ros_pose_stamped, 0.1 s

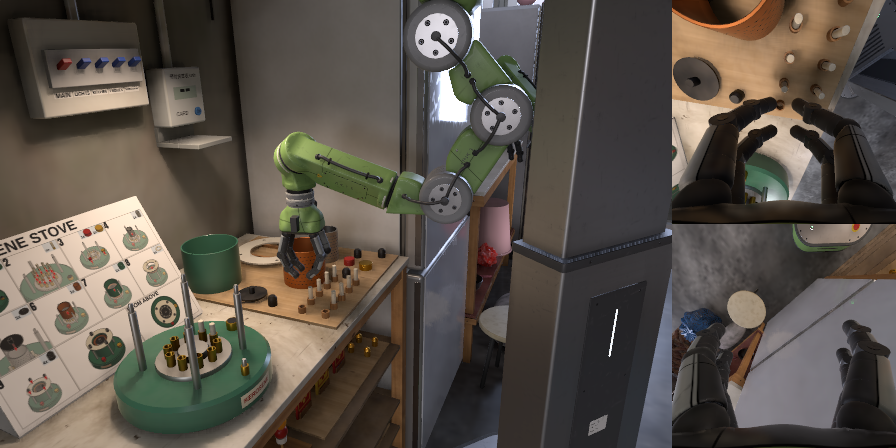R 466 -296 226, 0 0 -100, 0 100 0, 126, tips 18 -74 147, 18 74 147, -18 74 147, -18 -74 147. L 262 406 103, -1 0 -100, -64 -77 1, 15, tips 18 15 146, 18 -16 147, -18 -16 146, -18 16 146. Base. Camera -660 726 542, 87 -37 -33, -41 -91 -4
right_pose: {position: {x: 0.4655, y: -0.2961, z: 0.2259}, orientation: {x: 0.000, y: -1.000, z: 0.000, w: 0.001}}
right_gripper: {position: 0.1261}
right_thumb: {thumb_x: 0.0184, thumb_y: -0.0738, thumb_z: 0.1467}
right_index: {index_x: 0.0184, index_y: 0.0736, index_z: 0.1467}
right_middle: {middle_x: -0.0184, middle_y: 0.0736, middle_z: 0.1467}
right_ring: {ring_x: -0.0184, ring_y: -0.0737, ring_z: 0.1467}
left_pose: {position: {x: 0.2619, y: 0.4056, z: 0.1033}, orientation: {x: 0.940, y: -0.342, z: -0.005, w: 0.003}}
left_gripper: {position: 0.0154}
left_thumb: {thumb_x: 0.0185, thumb_y: 0.0154, thumb_z: 0.1462}
left_index: {index_x: 0.0184, index_y: -0.0159, index_z: 0.1468}
left_middle: {middle_x: -0.0184, middle_y: -0.0156, middle_z: 0.1463}
left_ring: {ring_x: -0.0184, ring_y: 0.0156, ring_z: 0.1463}
base: {forward: 0.0000, left: 0.0000, turn_left: 0.000}

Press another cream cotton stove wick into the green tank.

right_pose: {position: {x: 0.4656, y: -0.2959, z: 0.2258}, orientation: {x: 0.000, y: -1.000, z: 0.001, w: 0.001}}
left_pose: {position: {x: 0.2641, y: 0.4038, z: 0.0698}, orientation: {x: 0.942, y: -0.336, z: -0.001, w: 0.000}}
left_gripper: {position: 0.0153}
left_index: {index_x: 0.0184, index_y: -0.0159, index_z: 0.1469}
left_middle: {middle_x: -0.0184, middle_y: -0.0152, middle_z: 0.1463}
left_ring: {ring_x: -0.0184, ring_y: 0.0152, ring_z: 0.1463}
base: {forward: 0.0000, left: 0.0002, turn_left: 0.000}
